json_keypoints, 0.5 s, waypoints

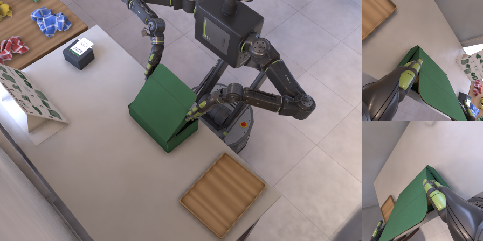R 397 -43 1021, 16 95 -26, 60 -30 -74, 30, tips 55 104 75, 28 144 96, 4 154 101, -17 143 100, -40 123 86. L 403 137 1021, 9 -96 -26, -62 -26 74, 27, tips 55 -104 75, 27 -141 100, 5 -150 106, -17 -145 98, -40 -123 85. Base. Camera 1124 794 2506, -36 -35 -87, -72 70 1
{"right": {"points": [377.1, -157.3, 1052.4, 381.5, -35.4, 1039.8, 411.6, -50.7, 1002.5], "thumb": [55.1, 103.7, 74.6], "index": [27.5, 144.2, 95.6], "middle": [4.2, 153.9, 101.2], "ring": [-17.4, 142.7, 100.5], "little": [-39.6, 122.8, 85.7]}, "left": {"points": [391.8, 252.4, 1052.6, 388.6, 131.0, 1038.6, 417.6, 143.2, 1004.0], "thumb": [55.4, -103.8, 74.8], "index": [26.9, -141.1, 99.6], "middle": [4.5, -149.9, 106.4], "ring": [-17.4, -145.2, 97.5], "little": [-40.1, -122.8, 84.9]}, "base": [0.0, 0.0, 0.000]}

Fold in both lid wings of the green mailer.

{"right": {"points": [377.4, -175.3, 1055.9, 381.0, -53.6, 1043.5, 409.4, -67.3, 1008.0], "thumb": [55.7, 103.7, 74.3], "index": [25.6, 139.9, 100.6], "middle": [4.1, 153.2, 101.9], "ring": [-17.4, 144.5, 98.7], "little": [-40.2, 123.7, 83.6]}, "left": {"points": [390.8, 272.4, 1046.7, 386.2, 150.8, 1035.5, 414.1, 161.6, 1000.6], "thumb": [55.5, -104.2, 75.0], "index": [26.1, -139.2, 101.7], "middle": [4.5, -154.0, 100.3], "ring": [-17.2, -144.3, 97.4], "little": [-40.1, -122.7, 85.0]}, "base": [0.0, -0.1, 0.000]}
